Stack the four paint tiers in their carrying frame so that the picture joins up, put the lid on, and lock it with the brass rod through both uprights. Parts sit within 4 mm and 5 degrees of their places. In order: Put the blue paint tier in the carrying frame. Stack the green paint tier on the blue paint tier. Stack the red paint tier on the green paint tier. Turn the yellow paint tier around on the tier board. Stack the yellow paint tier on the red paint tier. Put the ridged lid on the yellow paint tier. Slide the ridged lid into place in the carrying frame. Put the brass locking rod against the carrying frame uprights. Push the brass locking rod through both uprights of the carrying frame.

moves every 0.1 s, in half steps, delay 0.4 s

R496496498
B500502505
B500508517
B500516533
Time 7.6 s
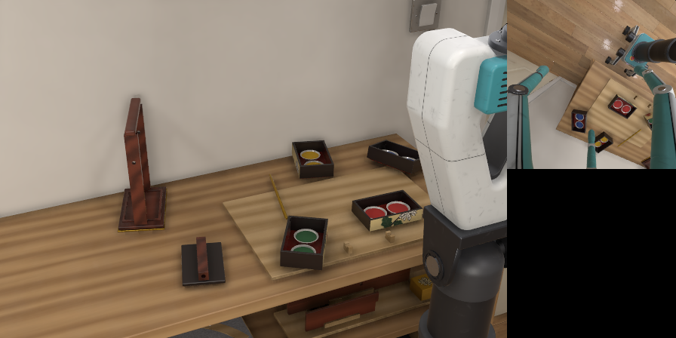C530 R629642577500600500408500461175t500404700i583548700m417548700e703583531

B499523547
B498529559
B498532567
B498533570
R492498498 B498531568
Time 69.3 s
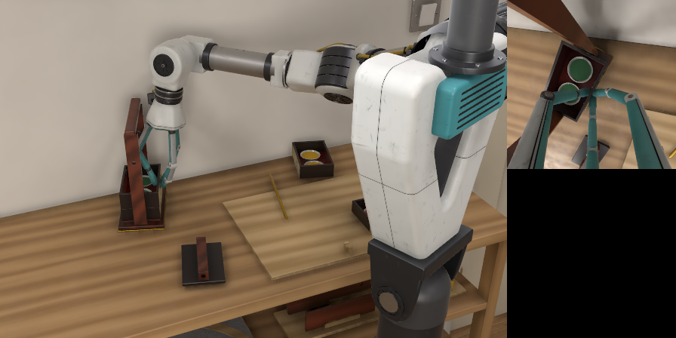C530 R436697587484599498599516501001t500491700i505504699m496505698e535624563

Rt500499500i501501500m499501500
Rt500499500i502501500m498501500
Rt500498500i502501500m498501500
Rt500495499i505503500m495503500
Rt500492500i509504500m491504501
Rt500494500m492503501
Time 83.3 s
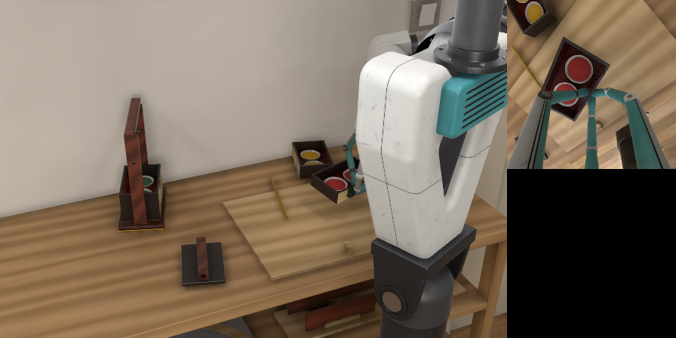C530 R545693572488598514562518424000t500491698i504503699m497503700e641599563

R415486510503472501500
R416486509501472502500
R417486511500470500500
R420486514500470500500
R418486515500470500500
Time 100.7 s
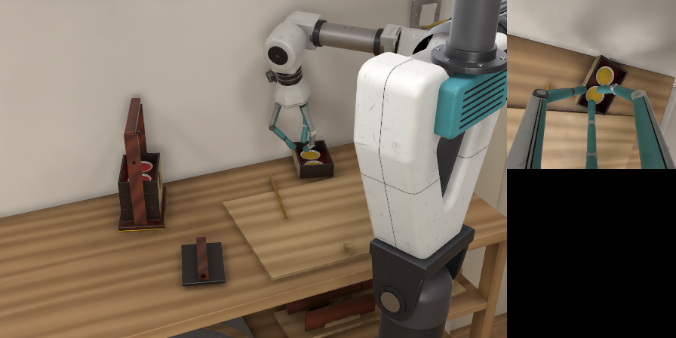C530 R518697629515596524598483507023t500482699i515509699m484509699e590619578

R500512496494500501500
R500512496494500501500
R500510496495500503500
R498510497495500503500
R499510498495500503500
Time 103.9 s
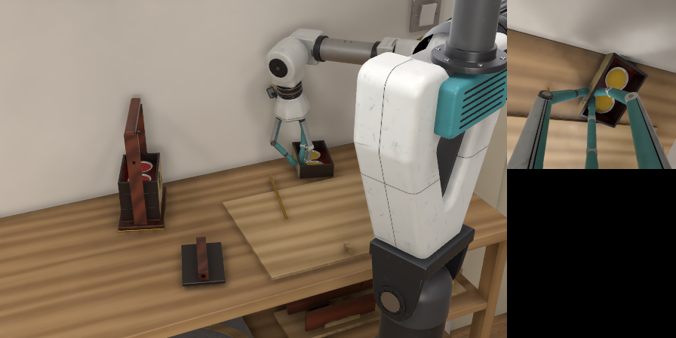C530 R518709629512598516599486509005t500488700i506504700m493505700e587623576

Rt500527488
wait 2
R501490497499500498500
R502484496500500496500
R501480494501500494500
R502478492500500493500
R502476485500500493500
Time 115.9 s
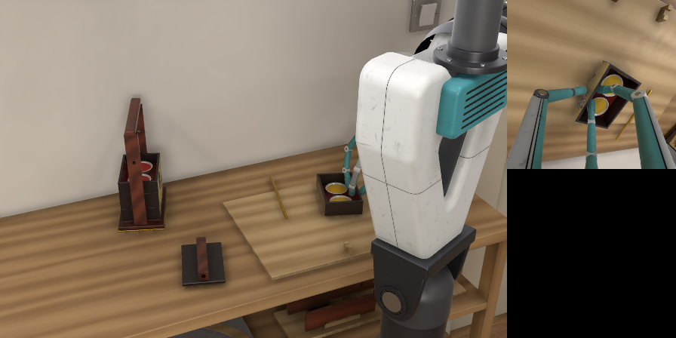C530 R549707591474596496404474492022t500483699i515509699m485509700e642598563

hold
Rt500502500i498499500m502499500
Rt500504500i496498500m504497500
Rt500504500i496498500m504497500
Rt500504500i496497500m504497500
Rt500504500i496497500m505498500
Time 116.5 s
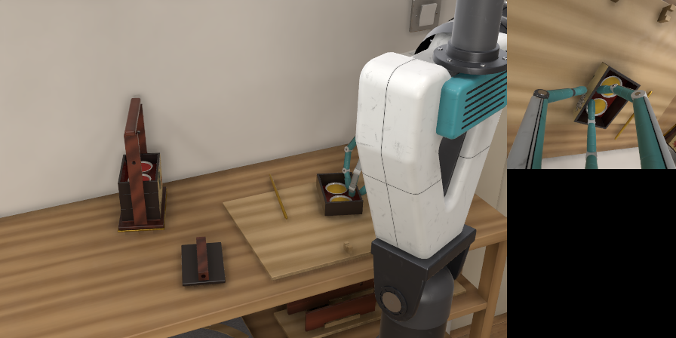C530 R548706590475597498404475492022t500483699i515509699m485509700e642597563

Rt500499500i496497500m505498500
Rt500499500i496498500m505498500
Ri496497500m505497500
Ri496497500m505497500
Ri499499500m501499500
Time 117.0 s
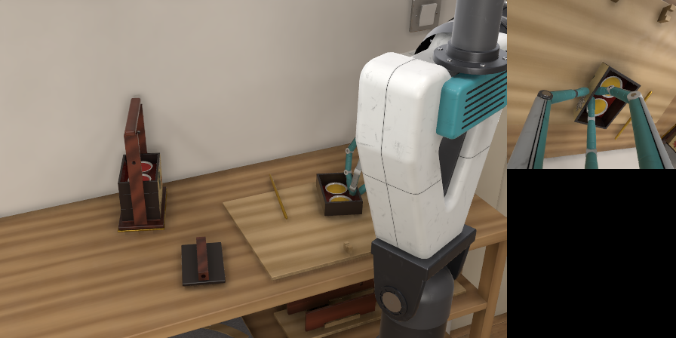C530 R549706590475597498404475492009t500488700i509505699m491505700e642597563

Rt500510496i487493494m513492493
Rt500520492i475486487m525485486
Rt500527488i467481480m533480479
Rm532481480
hold
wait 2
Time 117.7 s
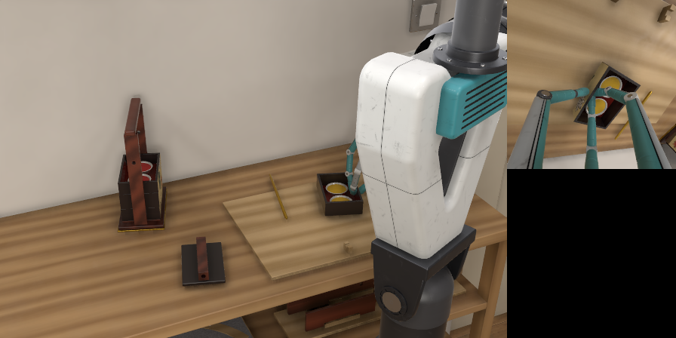C530 R548706590475597498404475492001t500489698i505503699m497502699e642597563

R500492496500500504500
R501486497500500507500
R502482496501500509500
R501480497499500510500
R493474497
R486470499499500506500
R481464500499500506500
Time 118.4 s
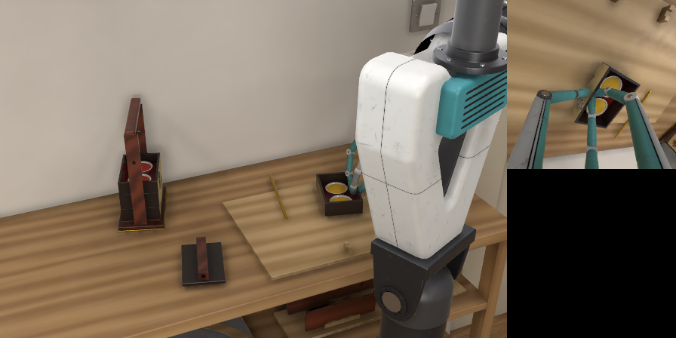C530 R548706590473596498404473492000t500491697i504503699m497503699e642596563

R479464501
R478462499500500504500
R478464499500500504500
R485472498500500504500
hold
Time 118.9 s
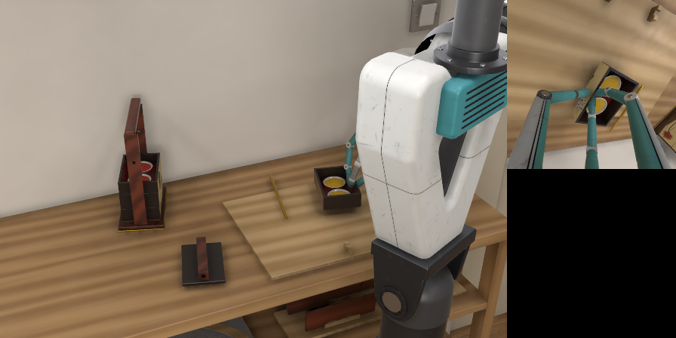C530 R547701591469595498405469492000t500491697i504503699m497503699e643592562

hold
hold
hold
R483488496
R469478496
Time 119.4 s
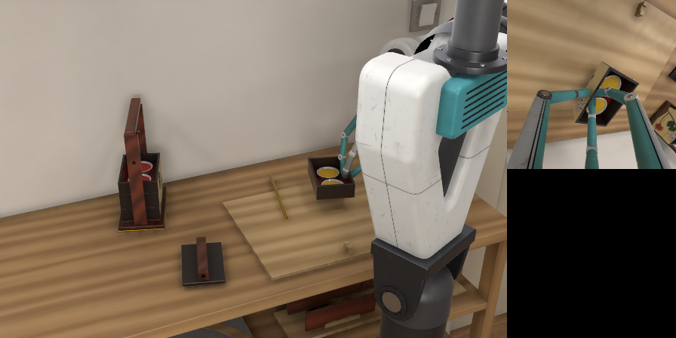C530 R543696591466594497406466492000t500491697i504503699m497503699e643591562

R455468495501500502500
R450464495
R449460497
R449460497499502503500
R440464495
R430470494
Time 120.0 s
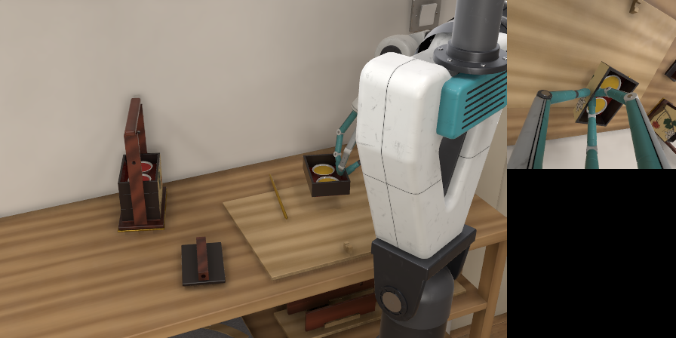C530 R540693591466594497406466492000t500491697i504503699m497503699e642594563

R423476493501500502500
R420478493
R419480491
R419480491501500502500
R418480492
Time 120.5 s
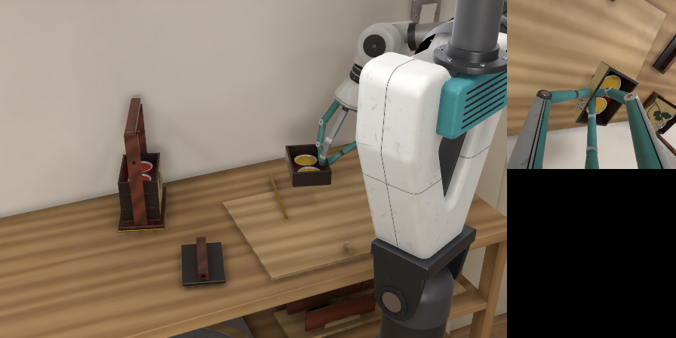C530 R529687591465594497407465493000t500491697i504503699m497503699e637603565

R418480492
R418480492501502502500
R418482492
R419482491
R418482489501500502500
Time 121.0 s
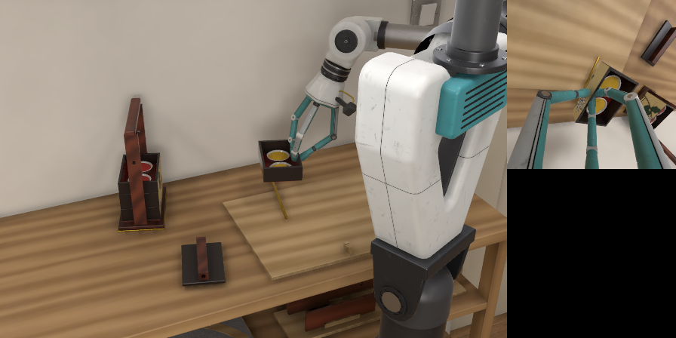C530 R513684590464593498407464493000t500491697i504503699m497503699e625615569

R419482491
R419482491501500502500
R420482493
R421480494
R421486497
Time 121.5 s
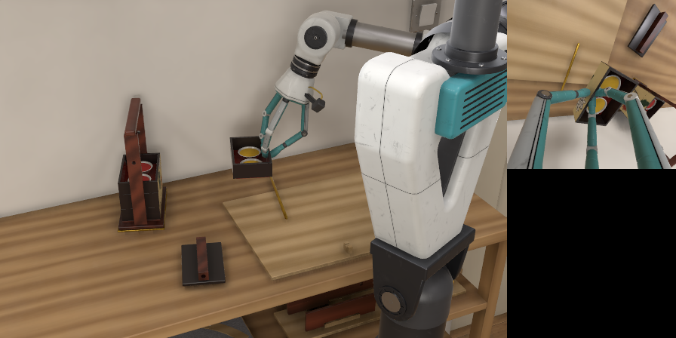C530 R496681589464593498407464493000t500491697i504503699m497503699e609623573

R422492496501500502500
R423498498
R423498498
R425500500501502502500
R429502499
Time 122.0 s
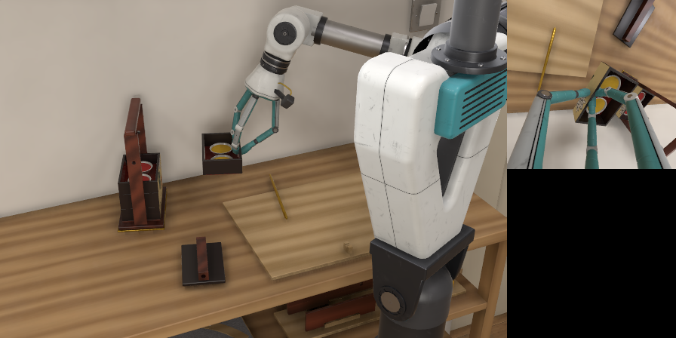C530 R481678588463593498407463493000t500491697i504503699m497503699e593626575

R440500497
R453498496501500502500
R464496494
R468496494
R470496493501500502500
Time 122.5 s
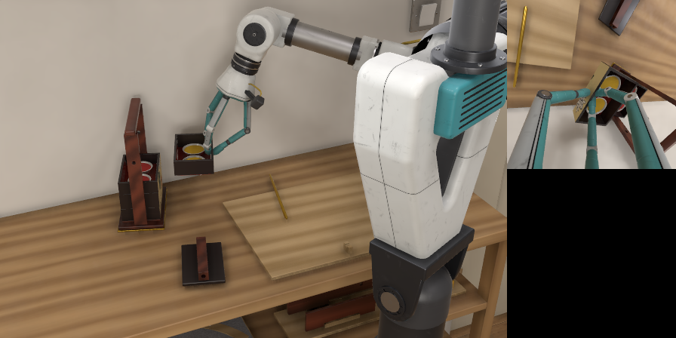C530 R465678589463593498407463494000t500491697i504503699m497503699e578628574

R468496494
R469496496
R469496496
R478498495
hold
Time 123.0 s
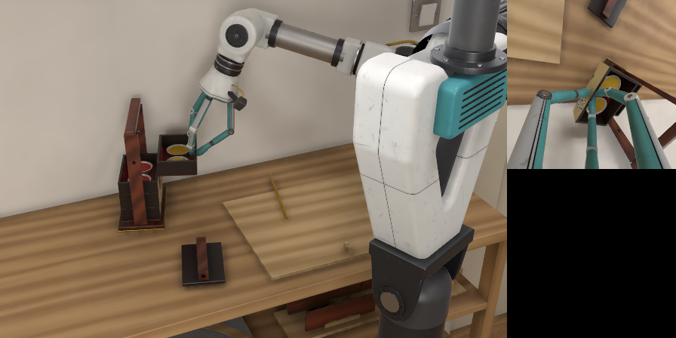C530 R457679588462593498408462493000t500491697i504503699m497503699e570628574

R495496496
hold
hold
hold
R499496498
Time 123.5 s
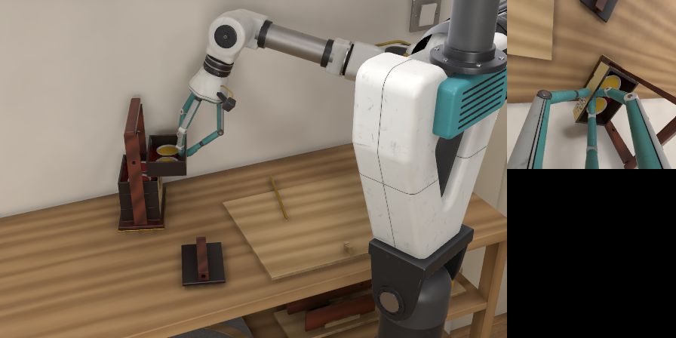C530 R452679588462593498408462493000t500491697i504503699m497503699e566628573

R499496498499500503500
R497496499
R499496498498500504500
hold
R501498497
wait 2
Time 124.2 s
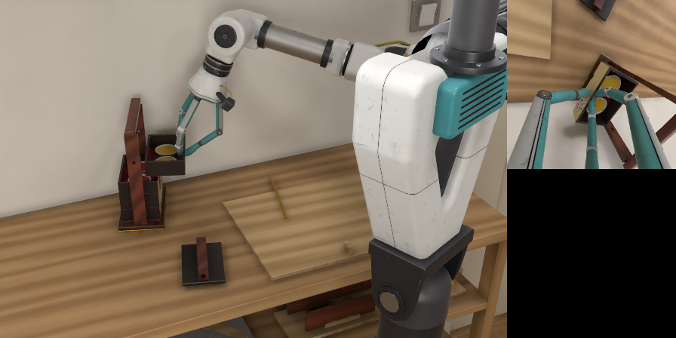C530 R451678588461592498408461494000t500491697i504503699m497503699e565628573

hold
R500496496
R497496495
R492496495
R490496495
R490496495
R492496495
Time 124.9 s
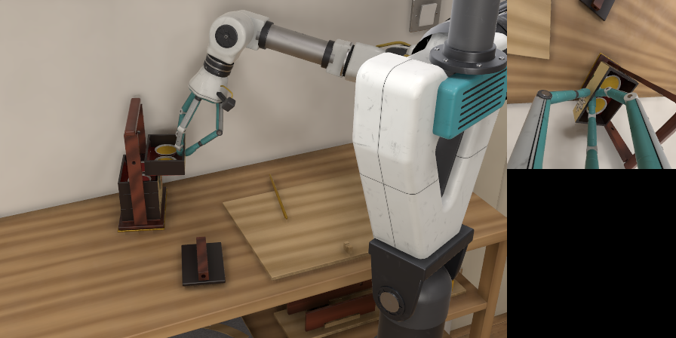C530 R451679588460592497408460494000t500491697i504503699m497503699e566629573

R492496495
R491496496
R487496494
R485496495
R484496493
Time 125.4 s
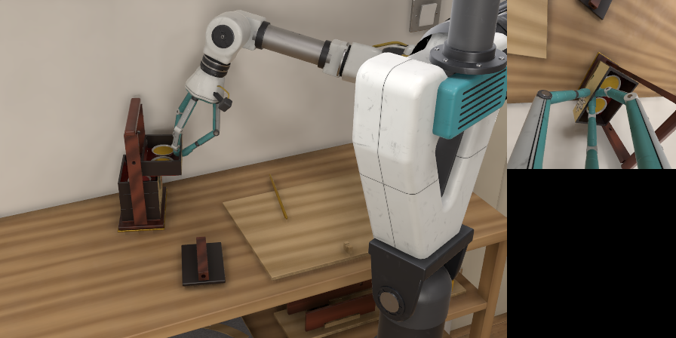C530 R449679588461592497408460494000t500491697i504503699m497503699e564628573

R485496495
R485496495
R485496498
R483496496
R483496496
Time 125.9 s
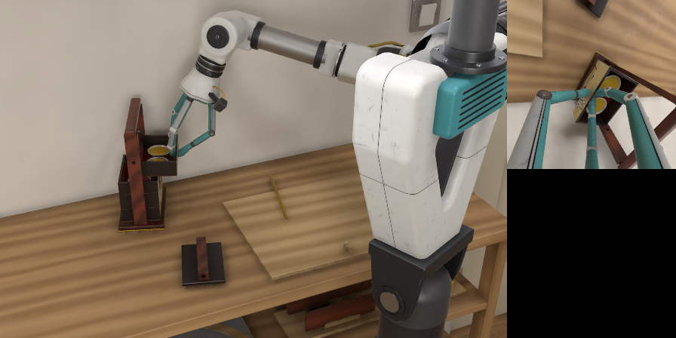C530 R447679587461592497408460494000t500491697i504503699m497503699e562628572

R484498493
R485498495
R485498495
R483496496
R482496494
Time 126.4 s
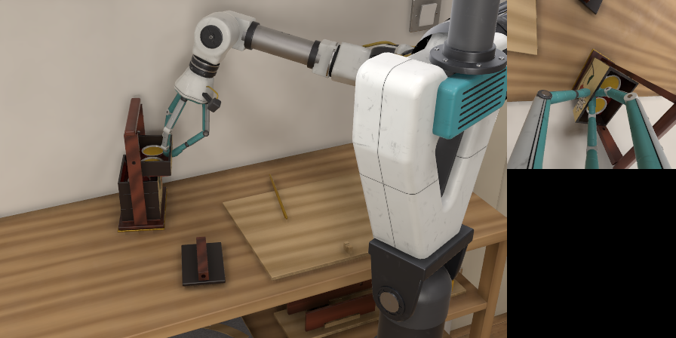C530 R444679587461592497408460494000t500491697i504503699m497503699e559628572

R482496494
R485496495
R486496497
R486496497
R485498495
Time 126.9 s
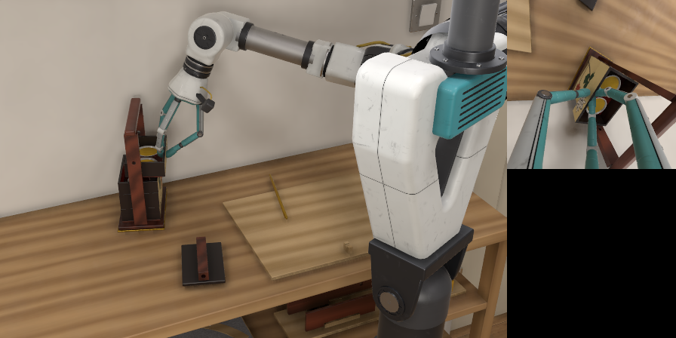C530 R440679587461592497408460494000t500491697i504503699m497503699e555627571

R483498496
R485496495
hold
hold
hold
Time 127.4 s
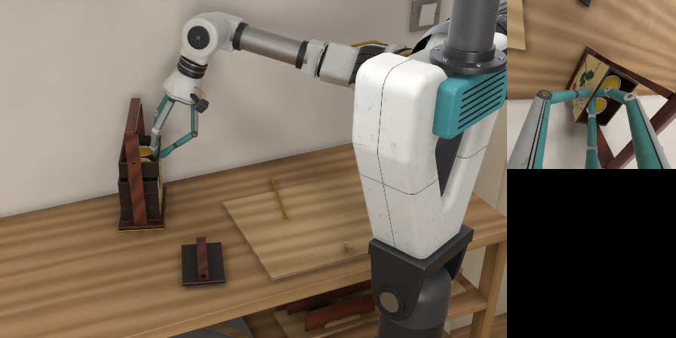C530 R437679587461592497408460494000t500491697i504503699m497503699e553627570

hold
R501498497
hold
R502502499
R502504499
R501504497
R502504496
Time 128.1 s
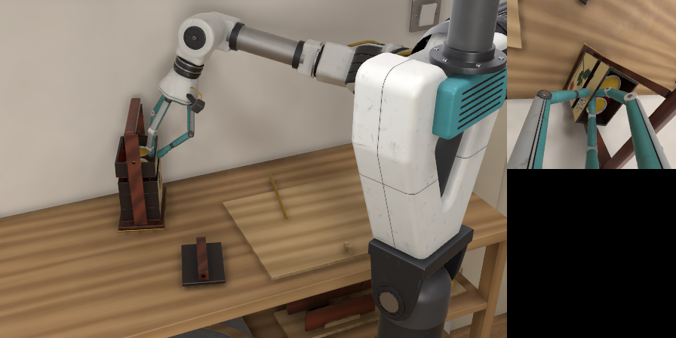C530 R436679587460592497408460494000t500491697i504503699m497503699e551626570

R502504496
R502504496
R501504497
R501504497
hold
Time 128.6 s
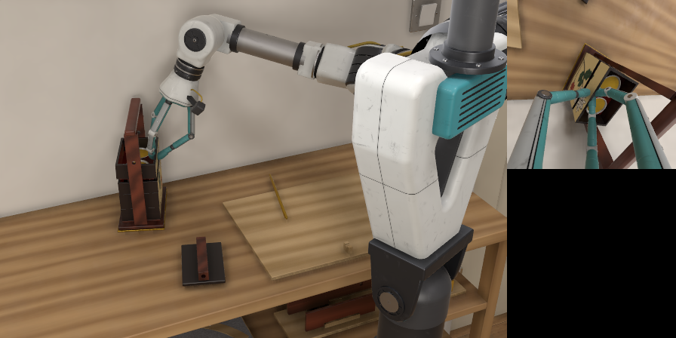C530 R436680587460592497408460494000t500491697i504503699m497503699e551627569

R500500496
hold
hold
hold
hold
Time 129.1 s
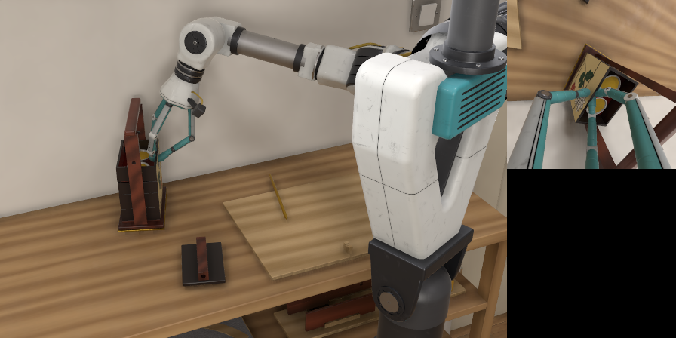C530 R436681587460592497408460494000t500491697i504503699m497503699e551627569

R501500497
R500502496
hold
hold
Rt500520492i472483483m528482483
Rt500516494i477486487m523485487
Rt500513496i481488490m519487490
Rt500511497i484490492m517489491
Rt500509498i486491493m515490493
Rt500508498i487491494m513491494
Rt500508498i488492494m512491494
Rt500507498m512492494
Ri489493495m511492494
Rm511492495
R501496497t500506499i490493496m510492495
Ri490493495
hold
hold
R501496497
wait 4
R501498497t500505498i492495496m508494496
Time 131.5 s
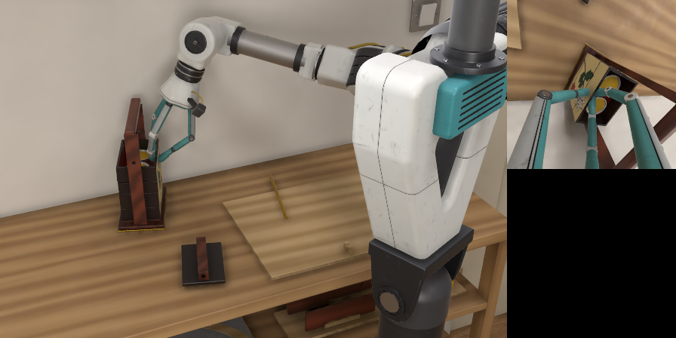C530 R436681587460592497408460494001t500490698i505504699m496504699e551627569

Rt500499500i500499498m499499498
Rt500494501i508504500m491504500
Rt500493501i510505500m488505500
Rt500493501i511505501m488505501
Rt500497501i505502501m495503501
Rm499501500
Rt500501500i499500500
Rm501499500
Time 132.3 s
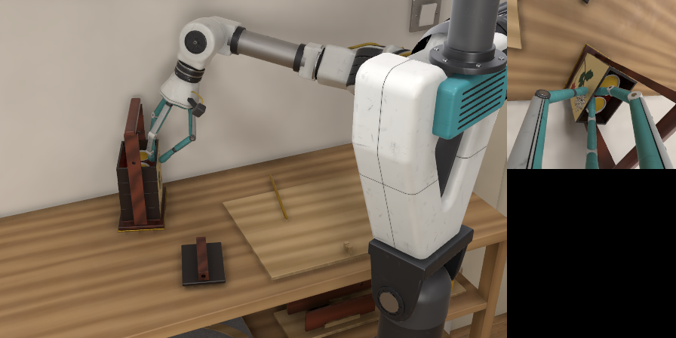C530 R436681587460592497408460494015t500484699i511507699m489507699e551627569

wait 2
R500488496
R501478494
R504468495
R509464495
R523464495
R538466493
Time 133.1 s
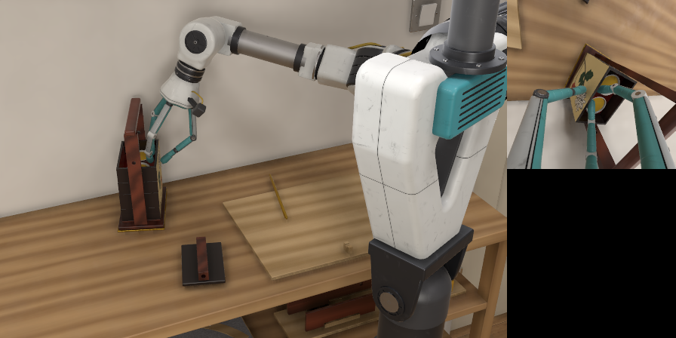C530 R436681587460592497408460494023t500482700i516509700m484509700e551627569

R551468492
R558472488
R564478475
R573488458
R578492443
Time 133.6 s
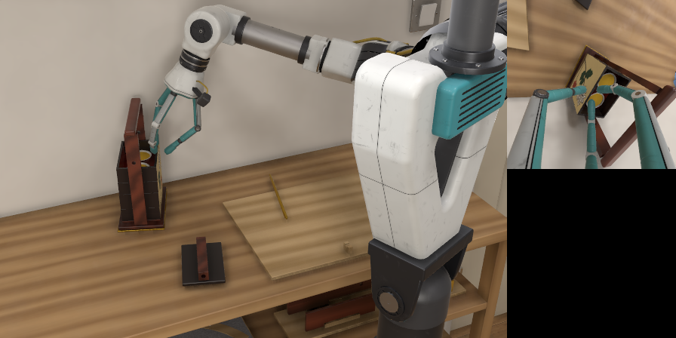C530 R440674586460592498408460494023t500482700i516509700m484509700e554626571

R577496434t500498500i502501500m498501500
R564506428t500497500
R549516420t500498500m498501500e546526491
R540522416t500496500i504502500m496502500e529558470
R535524415t500498500i502501500m498501500e516586450
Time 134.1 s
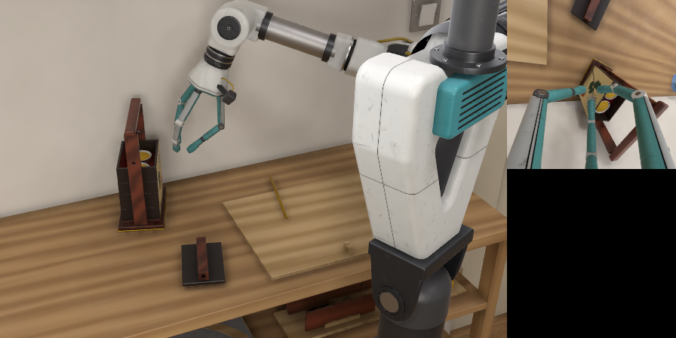C530 R454671580460592498409460494024t500482700i516509700m484509700e567627574

R533526416t500495500i505503500m495503500e510600433
R532530419t500498500i502501500m498501500e507598428
R522534425501500497500t500496500i503502500m497502500e501580433
R510538433501498494500t500498500e493564443
R499538437t500498500i502501500m498501500e484550451
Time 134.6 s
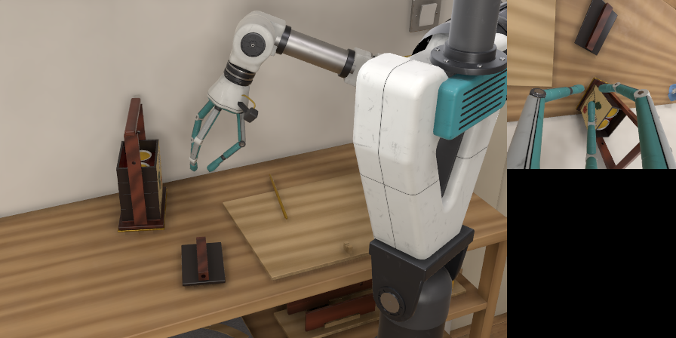C530 R463675565460592497409460494033t500477700i520511700m480511700e576635570

R493538439501498494500t500499500i502501500m498501500e483544454
R494540438501498494500e484542456
R494540438501496494500t500499500
R495540439501496494500e488536458
R494540440t500498500i501501500m499501500
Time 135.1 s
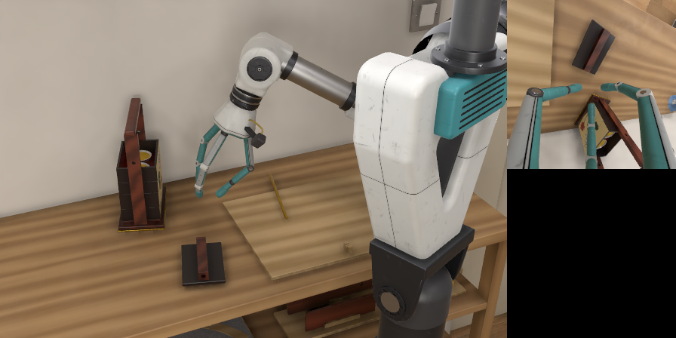C530 R466682552462592497408462493042t500472700i524514700m476513700e575651558

R495542442500498496500e490534457
R493540443500498496500
R495530458
R496514474501498497500
hold
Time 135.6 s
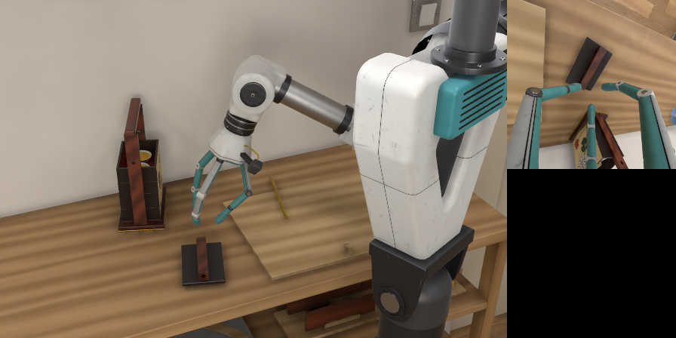C530 R465691540465594497407465491046t500470700i525515700m475514700e572659549

hold
hold
R501500497t500501500i500499500
R498504497
R496508498
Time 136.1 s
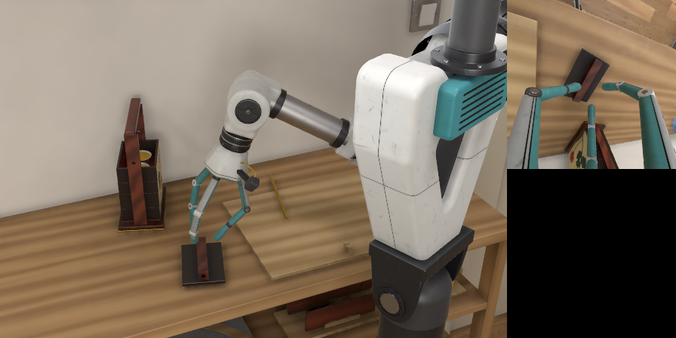C530 R465695534467594496406467490047t500470700i526515700m474515700e570662544

R495510496
R493512497
R495512496
R495512496502498499500t500501500i499500500m501499500
R494512494
R492512495
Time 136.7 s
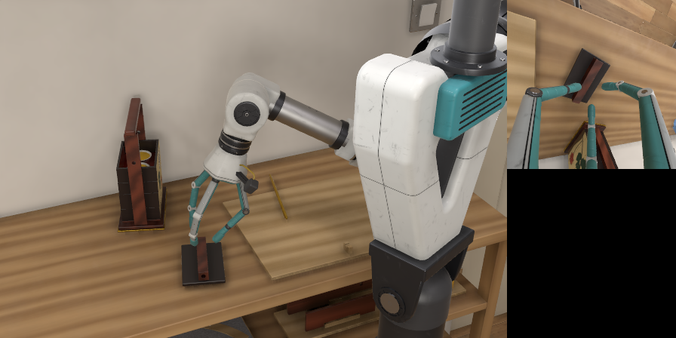C530 R464697534467594496406467490046t500471700i526514700m474515700e570663544

R492514495
R493514497499500498500
R495514496
R495512496
R495512496502500499500
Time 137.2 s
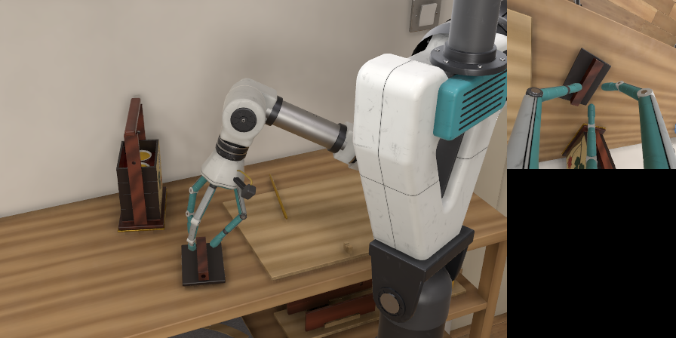C530 R463700534468595497406468489044t500472700i525514700m475514700e570663543

R496512498
R499512498
R499512498
R501510497
R501510497t500501500i499499500m501500500
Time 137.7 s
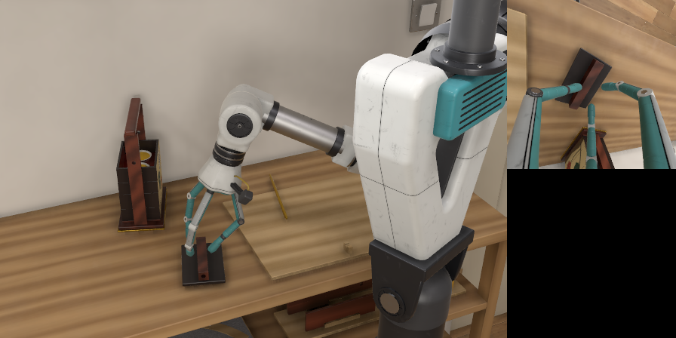C530 R462703533469595496406468489044t500472700i525514700m475514700e569664542

R501510497
R502512499
R502512499
R500510500
R501508497
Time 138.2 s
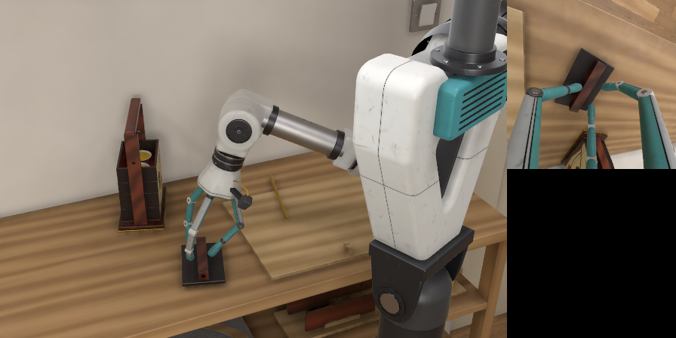C530 R462705533469595497406469489043t500472700i525514700m476514700e569664542

R501506497
R500504496
R501504497
hold
R501502497
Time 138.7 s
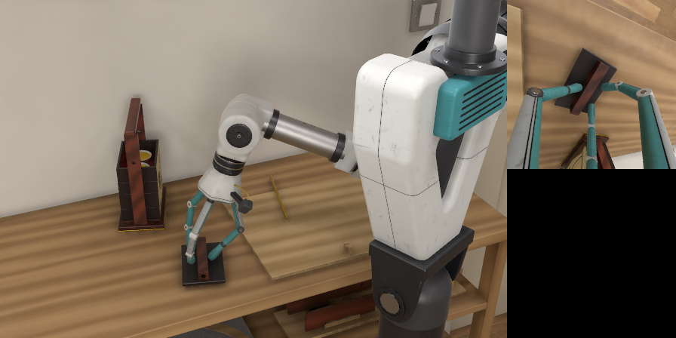C530 R462708534469595497406469489042t500473700i524514700m476514700e570664541

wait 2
Rt500505500i496498500m505497500
Ri495497500
Rt500505500i495497500m505497500
Rt500499500i495497500m505497500
Ri495497500m505497500
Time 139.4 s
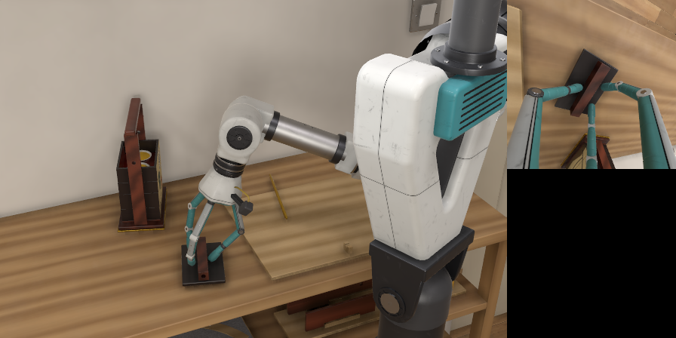C530 R462709534469595497406469489042t500474700i524514700m476514700e570665541

Ri495497500m505497500
Ri495497499m506496499
Ri495497499m506496499
Ri495497499m506496499
Ri495497500
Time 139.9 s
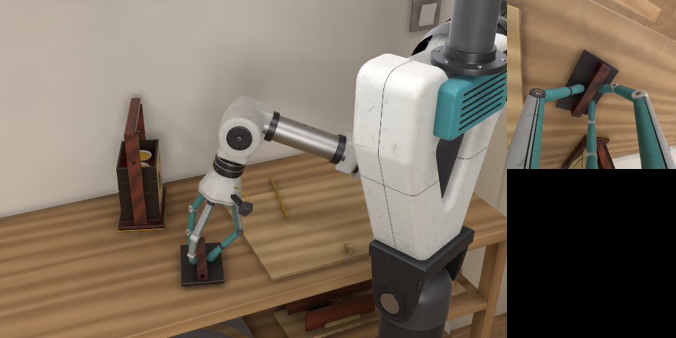C530 R462709534469595497406469489028t500477699i516510700m484510700e570665541

Ri496497500m505496500
Ri496496500
Ri495496499m505495499
Ri495495499m506495499
Ri494495499m506495499
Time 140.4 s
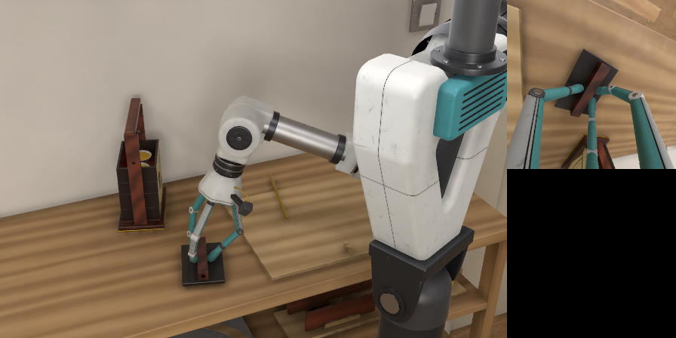C530 R462709534469595497406469489021t500476700i511508700m490507700e570665541

R501498497
R501496497t500503499i496496498m505495497
Rt500511497i488491494m513490493
Rt500518494i479486489m522485488
Rt500521493i476485487m524484486
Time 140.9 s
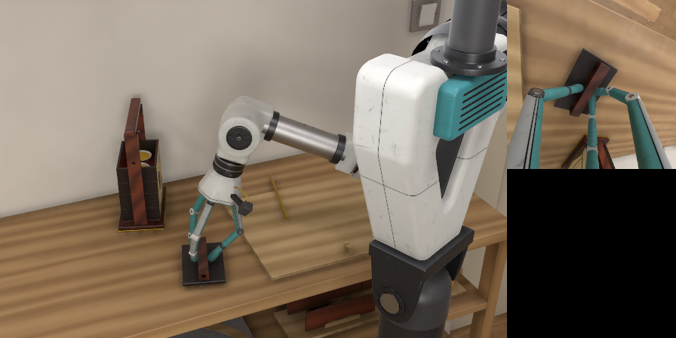C530 R462709534469595497406469489015t500475700i507506701m494506701e570665541

Rm524484487
hold
hold
hold
hold
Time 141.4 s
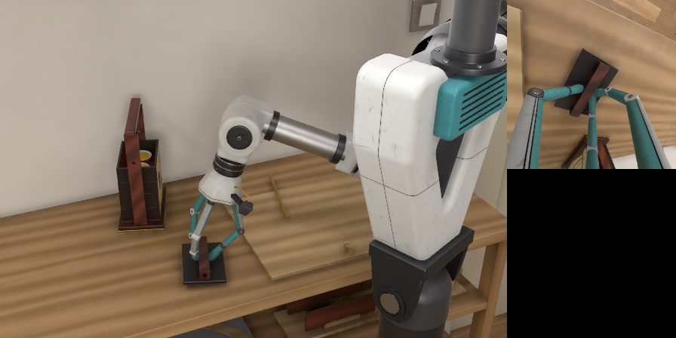C530 R462709534469595497406469489011t500476698i504504699m497504699e570665541

R499492498
R498488497
R498482497
R500480496
R500472500
R498462501
R498454504
R495450508
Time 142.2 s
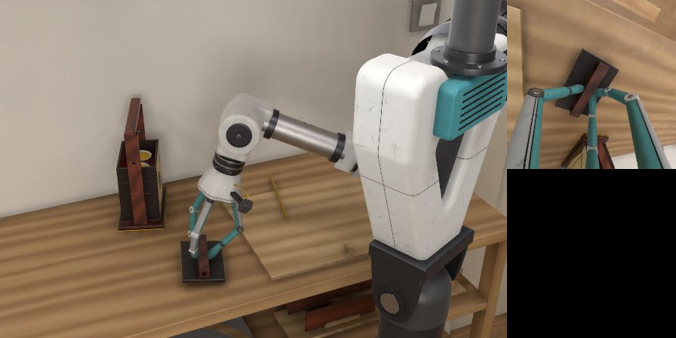C530 R462707533469595497406468489011t500476698i504504699m497504699e570664541

R495444526
R495438550
R494432567
R494430574
R492430575
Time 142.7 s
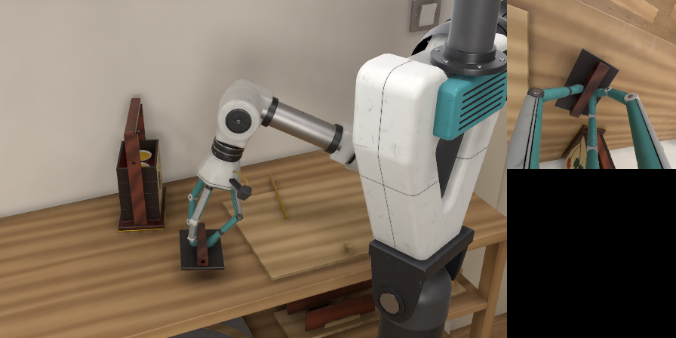C530 R462700535469595497406468489011t500476698i504504699m497504699e568663543

R491430574
R490430572
R490430572
R486440569
R483452567500502500500
